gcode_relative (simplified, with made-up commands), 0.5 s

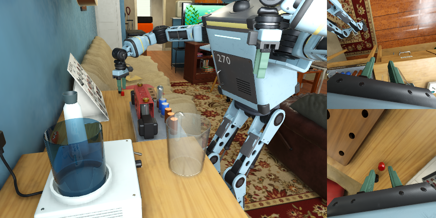R 512 -493 49, 0 0 -100, 76 64 0, 37. L 331 361 333, 0 0 -100, 57 82 0, 38. Base. Camera 869 819 496, -41 -82 -40, -90 44 1

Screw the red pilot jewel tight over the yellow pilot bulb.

T1 G91 G1 X0.5 Y1.4 Z-18.6
